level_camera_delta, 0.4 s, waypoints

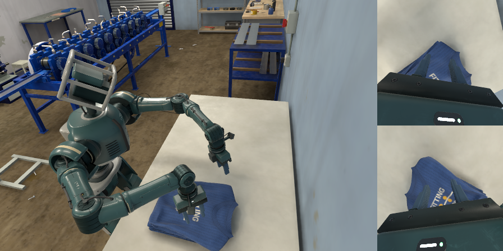R -32 811 546, 12 99 -7, -93 9 -36, 51. L 102 808 787, 19 98 3, 45 -6 -89, 46. Base. Camera 1817, -4 58 81, 100 7 0

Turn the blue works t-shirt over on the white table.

R486498492496477497503 L509518468503530494500 B500500500
